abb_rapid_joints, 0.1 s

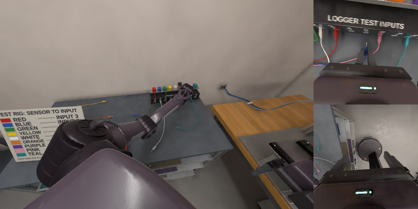R joints 148 46 -115 137 -74 39 -148, 326 -158 1118, 0 0 -100, -56 -83 0, 110. L joints 41 11 -13 57 14 -83 43, 689 333 867, 24 30 -92, 79 -62 0, 11. Torso joints 750. Base. Head 42 45. Camera 117 54 1464, 52 47 -71, 67 -74 0
T_ROB_R: MoveAbsJ [147.5,45.7,-115.3,136.9,-74.1,39.0,-148.2], vmax, fine, tool0;
T_ROB_R: g_MoveTo 110.0;
T_ROB_L: MoveAbsJ [40.7,11.1,-13.5,57.2,13.9,-83.0,43.0], vmax, fine, tool0;
T_ROB_L: g_MoveTo 10.5;
Set_torso [750.3];
Set_base [0.0,0.0,0.0];
Set_head [42.1,45.1];

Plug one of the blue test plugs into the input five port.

T_ROB_R: MoveAbsJ [147.6,45.9,-115.2,137.0,-74.1,39.1,-148.2], vmax, fine, tool0;
T_ROB_L: MoveAbsJ [44.6,10.4,-9.7,49.9,11.3,-81.0,41.4], vmax, fine, tool0;
T_ROB_L: g_MoveTo 0.0;
